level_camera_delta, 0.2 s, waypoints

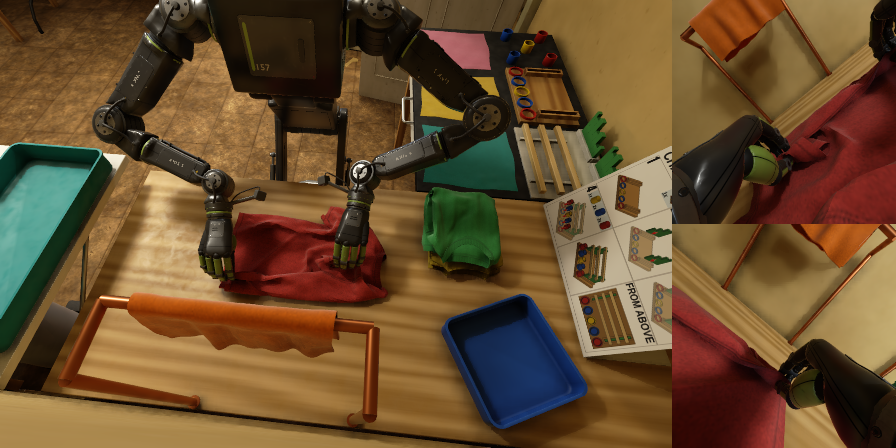R -262 784 330, 3 88 -47, 5 -47 -88, 0, tips 16 43 122, 20 59 126, 4 57 125, -12 55 121, -28 57 110. L 15 778 361, -12 88 -46, 22 47 85, 1, tips 16 -42 122, 21 -59 125, 4 -58 125, -13 -56 121, -29 -57 109. Base. Camera 812, 0 86 52, 100 0 0

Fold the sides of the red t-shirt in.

R502500500502500500523t499483502i501508499m500509501r500511500l500511500 L501500500501500500522t498516502i499493499m500492500r501492500l501492499 B500500500
